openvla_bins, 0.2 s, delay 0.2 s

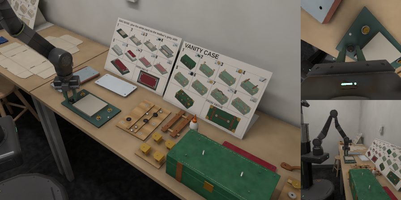R -384 -7 1269, 0 77 63, 100 -4 5, 30. Base. Camera 834, 0 -77 -64

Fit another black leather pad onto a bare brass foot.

152 128 115 128 128 128 70 128 128 128
